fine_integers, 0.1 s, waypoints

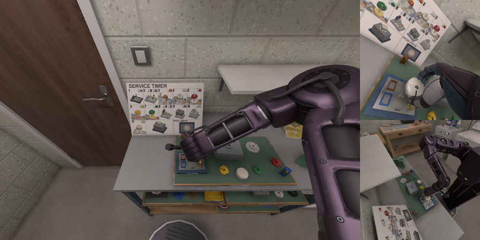R 412 29 123, 0 0 -100, 100 -7 0, 39, tips 13 13 105, 20 65 105, 5 64 105, -8 36 47, -19 35 43. Base. Camera 131 18 574, 70 17 -70, 23 -97 0
41152,2871,12301,22940,21394,-8,3949,1312,1252,10453,1992,6514,10538,487,6410,10518,-825,3632,4712,-1852,3473,4260,0,0,0

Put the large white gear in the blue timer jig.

41120,2864,11961,22943,21392,-3,2514,1479,3719,9859,1885,5161,10321,482,5292,10215,-842,3469,4771,-1804,3479,4353,5,-27,2
